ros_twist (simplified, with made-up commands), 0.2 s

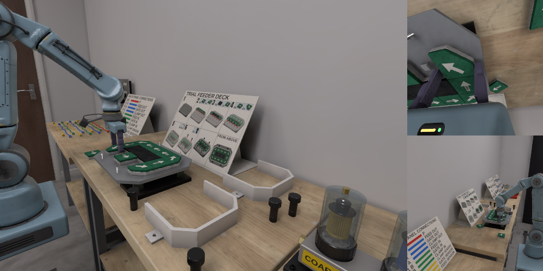R 365 -77 81, -1 0 -100, 3 100 0, 60. Base. Camera 115 -850 315, 64 72 -26, 75 -66 2

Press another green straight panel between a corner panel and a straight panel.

twist: {linear: {x: 0.002, y: 0.009, z: 0.077}, angular: {x: 0.00, y: 0.00, z: 0.00}}
gripper: {position: 0.060}
cmd_vel: {linear: {x: 0.000, y: 0.000}, angular: {z: 0.00}}
